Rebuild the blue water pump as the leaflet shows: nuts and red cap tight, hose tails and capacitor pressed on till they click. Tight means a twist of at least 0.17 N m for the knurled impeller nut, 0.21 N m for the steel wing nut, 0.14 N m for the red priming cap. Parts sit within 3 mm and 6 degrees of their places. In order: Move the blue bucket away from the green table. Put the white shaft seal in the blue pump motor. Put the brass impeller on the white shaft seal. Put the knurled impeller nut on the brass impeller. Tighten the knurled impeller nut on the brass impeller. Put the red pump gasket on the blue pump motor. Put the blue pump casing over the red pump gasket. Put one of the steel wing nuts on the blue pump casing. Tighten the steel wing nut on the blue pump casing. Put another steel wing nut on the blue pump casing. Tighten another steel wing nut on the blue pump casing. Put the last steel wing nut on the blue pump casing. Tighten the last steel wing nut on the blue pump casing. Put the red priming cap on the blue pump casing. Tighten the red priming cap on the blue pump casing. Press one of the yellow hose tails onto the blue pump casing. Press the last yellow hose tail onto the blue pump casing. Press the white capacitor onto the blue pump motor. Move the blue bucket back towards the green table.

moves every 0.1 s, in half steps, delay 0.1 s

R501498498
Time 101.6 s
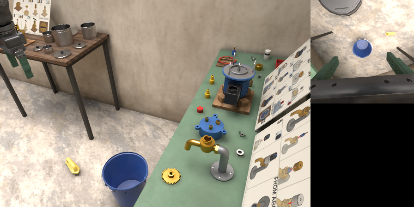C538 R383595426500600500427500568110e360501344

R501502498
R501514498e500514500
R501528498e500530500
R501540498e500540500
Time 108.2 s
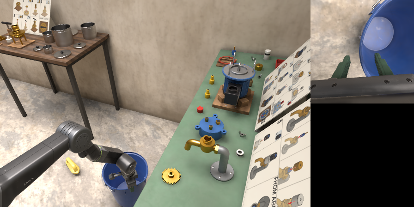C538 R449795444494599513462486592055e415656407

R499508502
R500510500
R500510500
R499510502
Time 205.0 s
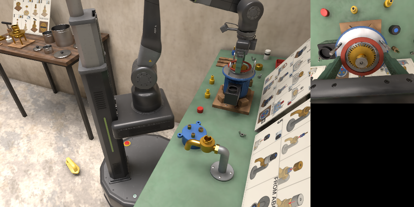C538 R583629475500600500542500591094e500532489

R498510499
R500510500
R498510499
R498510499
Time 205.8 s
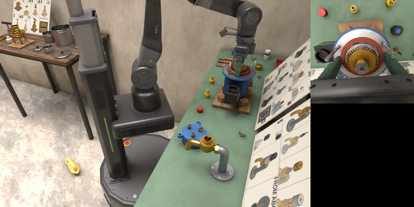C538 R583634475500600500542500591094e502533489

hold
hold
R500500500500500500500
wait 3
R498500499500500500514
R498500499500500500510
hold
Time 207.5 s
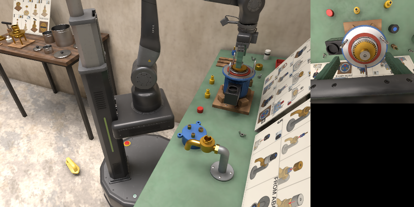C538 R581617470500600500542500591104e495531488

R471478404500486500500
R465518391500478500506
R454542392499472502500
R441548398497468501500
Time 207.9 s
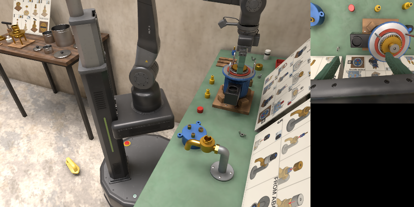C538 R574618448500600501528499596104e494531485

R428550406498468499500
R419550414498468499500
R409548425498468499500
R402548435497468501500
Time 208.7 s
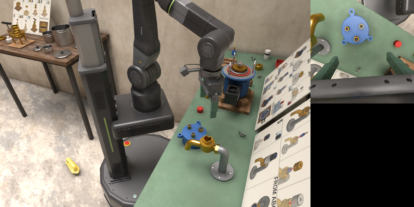C538 R537640418501600500483500599110e490531480

R452562473
R471558486
R487546496
R496530501
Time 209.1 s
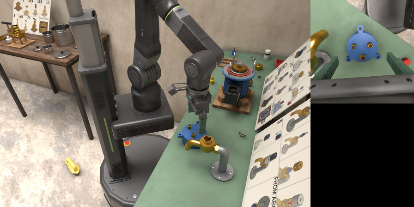C538 R529652414500600501481499598110e494532474

R499514502498500499500
hold
hold
hold
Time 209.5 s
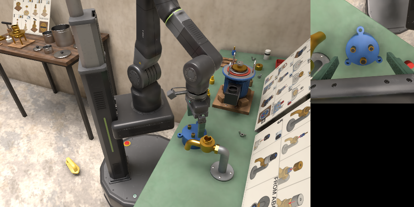C538 R529654414500600500481500598110e495533473

R499500502
hold
R501500503
R501500503
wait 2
R497510501
R496524501
R497538501
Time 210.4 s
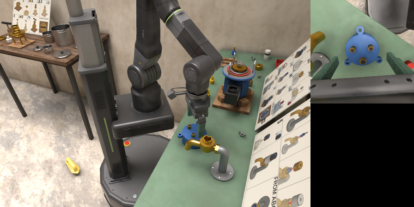C538 R529655414500600500481500598110e496533472

R499544504
R501544504
R501540503
R499532502
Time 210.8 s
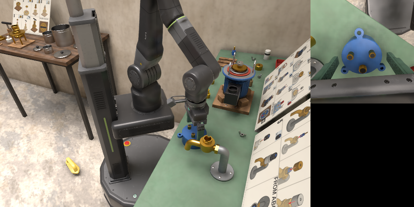C538 R529665414500600500481500598110e502535466

R497522501
hold
hold
hold
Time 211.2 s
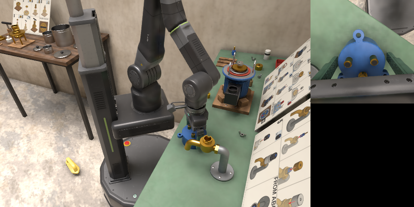C538 R529669414500600500481500598110e504536464

R499500502500500500472
hold
hold
hold
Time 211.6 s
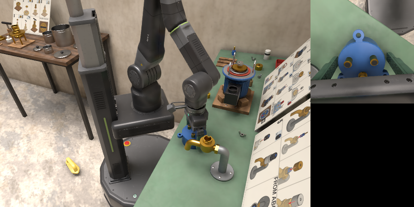C538 R529669414500600500481500598094e504536464

hold
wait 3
R500482500
R500462500
R499436502
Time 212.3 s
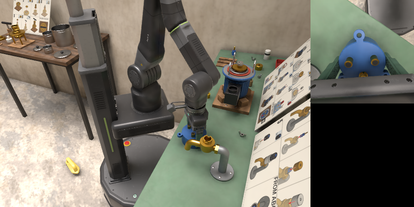C538 R529667414500600500481500598094e502535466

R501416504500494500500
R509398511500476500500
R518390523500454500500
R530394537500434500500
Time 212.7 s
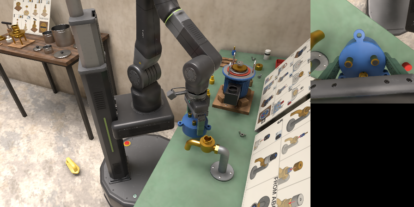C538 R530648416500600500469500595094e490531479

R540406551500422500500
R551422561500418500500
R561434571500416500500
R566440573500416500500
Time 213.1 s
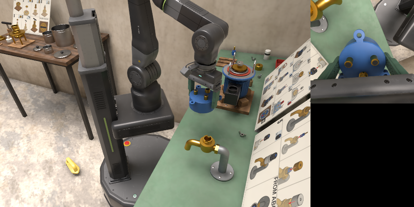C538 R539629427500600500422500563094e481530488

R568444574501416498500
R567446575503416499500
R567446577502416501500
R567448577500416500500
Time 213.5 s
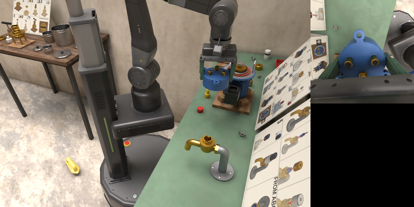C538 R554617443500600500400500505094e479530489

R565450577500416500500
R567448575502416501500
R571450577503416499500
R574466580503416499500
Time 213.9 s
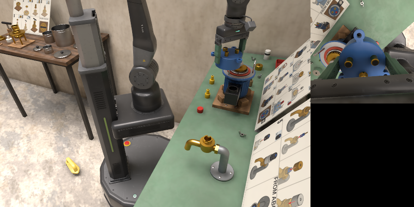C538 R568606459499600499416499446094e483530488

R573488579502422501500
R559526564500440500500
R538560542501462498500
R518570521503480499500
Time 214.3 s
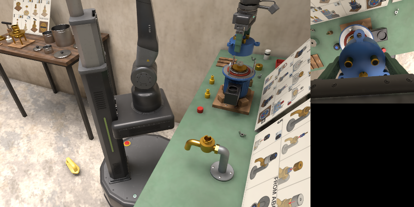C538 R582607473500600499453499412094e493531489

R506562508
R499546502
R498530499
R498514499
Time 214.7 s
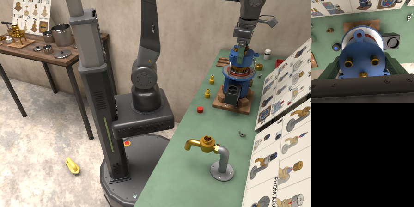C538 R583620475500600500458500409094e497532489

hold
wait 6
R498498499
R498500499
R497504501
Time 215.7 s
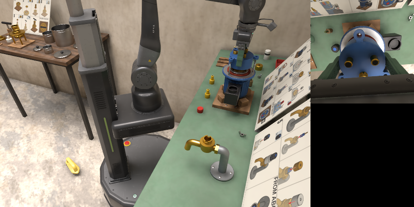C538 R583621475500600500458500409094e497532489

R497506501
R497508501
R498510499
R498510499
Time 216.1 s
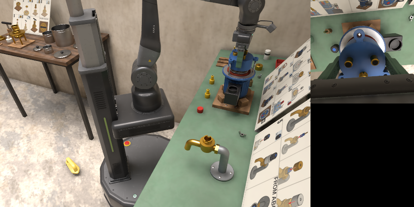C538 R583623475500600500458500409094e498532489

R498508499
R497508501
R497508501
R497508501
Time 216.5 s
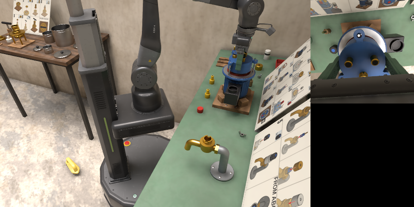C538 R583626475500600500458500409094e499532489

R498508499
R500504500
R500500500
hold
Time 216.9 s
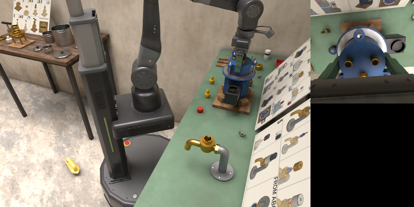C538 R583628475500600500458500409094e499532489

hold
R498500499500500500514
R498500499500500500513
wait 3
R499500502
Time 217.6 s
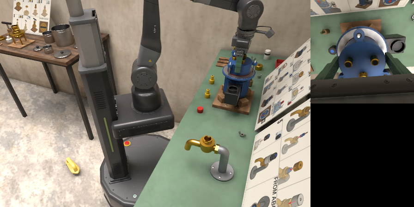C538 R583628475500600500458500409107e499532489

R499490502
R499474502
R498450499
R496428499
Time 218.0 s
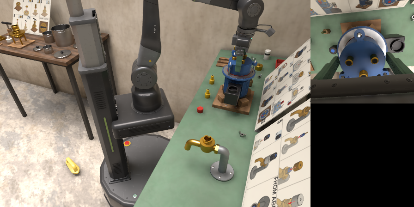C538 R583624475500600500458500409107e497532489

R496412486500504500500
R497406465500512500500
R494432437500518500460
R491482408500524500460
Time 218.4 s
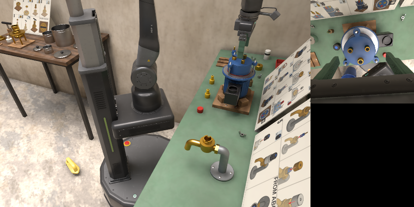C538 R582606470500600500452500412107e493531488

R490526393500526500460
R490550393500526500500
R490562398497524501500
R490570399497524501460
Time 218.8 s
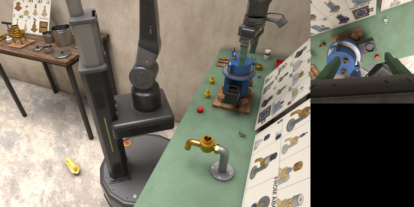C538 R580612447500600501437501423079e499532483

R489576401498526499466
R491584406498526499500
R493592420498526499500
R493602439498524499500
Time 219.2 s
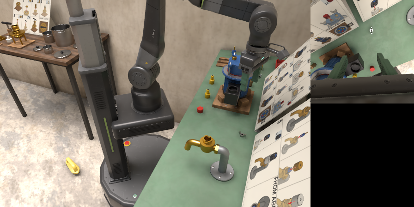C538 R578628427500600501423500436061e510535475

R493606458498522499500
R496604473498518499500
R497592484498512499500
R496576492
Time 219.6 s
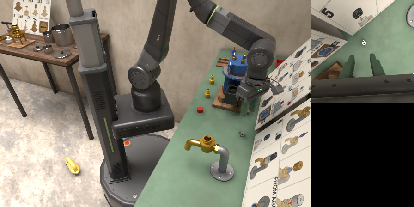C538 R578651418500600501414500448035e520541467

R496556499
R496540501
R497524501
hold
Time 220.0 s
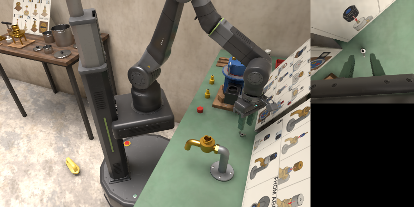C538 R577662417500600500414500449035e525543464

hold
R497498501
hold
R497504501
R497516503
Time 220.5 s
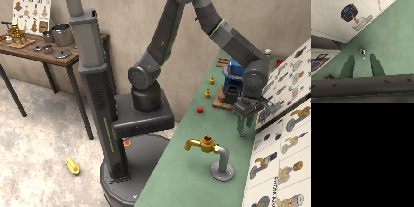C538 R577663417500600500414500449035e525543464

R497528503
R499534504500502500500
R499532504
R497526501
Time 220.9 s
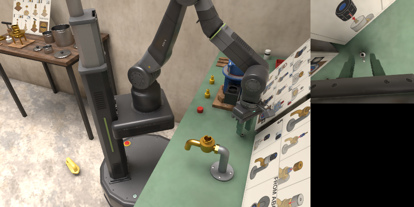C538 R577669417500600500413500450035e529546462

R497514501
R497504501
hold
hold
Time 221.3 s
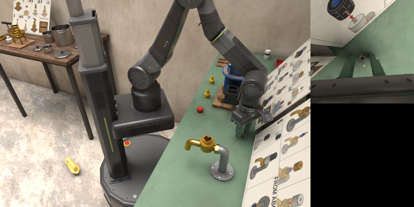C538 R577672417500600500413500450035e530547461

R499498502500500500472
hold
hold
hold
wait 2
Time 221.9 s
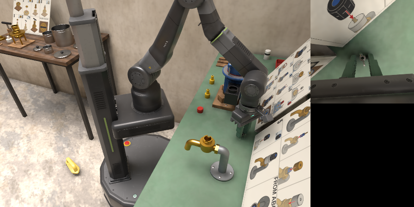C538 R577672417500600500413500450014e530547461

hold
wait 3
R498482499
R497462501
R501438511498498499500
